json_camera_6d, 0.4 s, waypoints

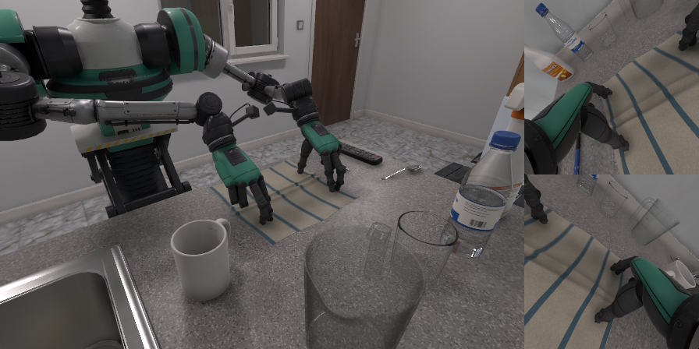R -24 67 616, 8 87 49, 59 35 -72, 93, tips 15 -7 124, 24 101 126, 7 101 125, -10 40 66, -21 39 60. L 137 8 718, 0 90 44, -60 -35 72, 96, tips 15 11 123, 24 -105 124, 6 -106 125, -10 -41 66, -21 -39 59. Camera 1282, -2 -87 -49
{"right": {"position": [-0.024, 0.067, 0.616], "rotation": [0.802, -0.352, 0.482, 0.591, 0.354, -0.725], "gripper": 0.093, "thumb": [0.015, -0.007, 0.124], "index": [0.024, 0.101, 0.126], "middle": [0.007, 0.101, 0.125], "ring": [-0.010, 0.040, 0.066], "little": [-0.021, 0.039, 0.060]}, "left": {"position": [0.137, 0.008, 0.718], "rotation": [-0.797, 0.261, -0.544, -0.604, -0.349, 0.717], "gripper": 0.096, "thumb": [0.015, 0.011, 0.123], "index": [0.024, -0.105, 0.124], "middle": [0.006, -0.106, 0.125], "ring": [-0.010, -0.041, 0.066], "little": [-0.021, -0.039, 0.059]}}

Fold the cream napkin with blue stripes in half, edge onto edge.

{"right": {"position": [-0.024, 0.070, 0.619], "rotation": [0.801, -0.351, 0.485, 0.592, 0.347, -0.728], "gripper": 0.095, "thumb": [0.015, -0.010, 0.124], "index": [0.024, 0.100, 0.126], "middle": [0.006, 0.100, 0.125], "ring": [-0.010, 0.040, 0.066], "little": [-0.021, 0.039, 0.060]}, "left": {"position": [0.138, 0.010, 0.721], "rotation": [-0.796, 0.261, -0.545, -0.605, -0.342, 0.719], "gripper": 0.096, "thumb": [0.016, 0.012, 0.123], "index": [0.024, -0.105, 0.125], "middle": [0.006, -0.106, 0.125], "ring": [-0.010, -0.041, 0.066], "little": [-0.021, -0.039, 0.059]}}
